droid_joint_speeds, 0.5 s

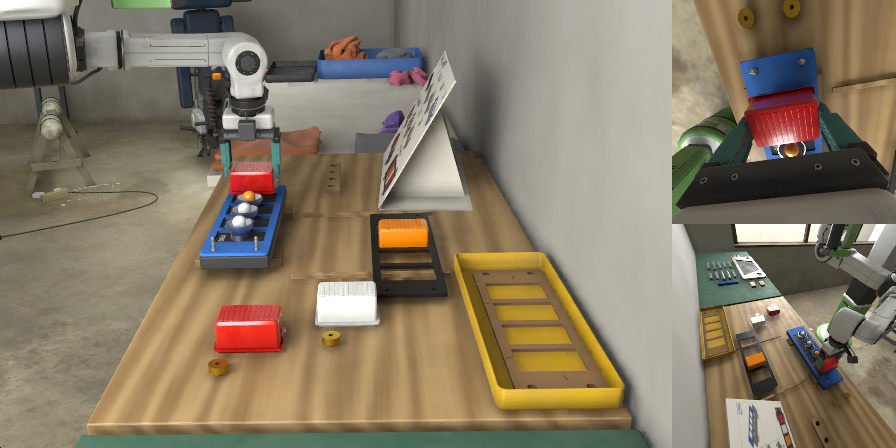R joints -122 82 94 94 -75 -86 105, 467 479 103, -3 11 -99, 98 19 -1, 85. Torso joints 471. Base. Camera 937 -939 533, -20 92 -35, 98 20 -3

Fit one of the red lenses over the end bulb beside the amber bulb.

[0.05, -0.04, 0.04, -0.10, 0.00, -0.02, 0.05, 0.20, 0.000, 0.000, 0.000, 0.000]
